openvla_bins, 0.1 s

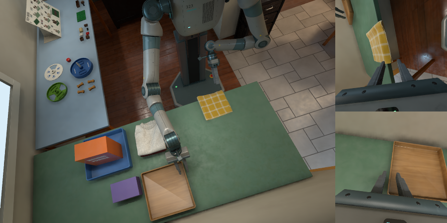R 96 356 1108, 29 80 53, -95 31 5, 36. L 360 -217 1354, 25 93 26, 0 -27 96, 44. Base. Camera 1244, -16 -37 -91

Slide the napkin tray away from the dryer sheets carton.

131 135 131 128 128 128 71 128 128 128 128 128 128 88 128 128 128
